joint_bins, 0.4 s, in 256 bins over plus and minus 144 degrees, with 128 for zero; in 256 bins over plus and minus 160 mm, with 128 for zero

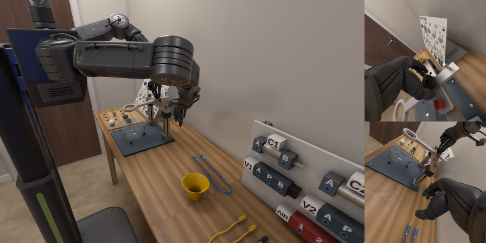R joints 98 54 -124 105 115 -30 -44, 474 -166 214, 0 0 -100, 27 96 0, 38, tips 12 14 105, 18 65 106, 4 64 106, -11 66 103, -23 67 92. L joints 113 7 -140 89 102 -81 157, 518 148 255, 0 1 -100, -2 -100 -1, 45, tips 12 -10 104, 20 -68 105, 5 -68 105, -8 -33 56, -18 -33 50. Torso joints 848. Base. Camera 59 -813 590, 50 75 -44, 83 -55 2

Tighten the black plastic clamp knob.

128 128 128 128 128 128 128 122 128 128 128 128 128 128 128 128 128 128 128 128 128 128 128 128 128 128 128 128 128 128 144 128 128 128 128 128 128 128 128 128 128 128 128 128 128 128 128 128 128 128
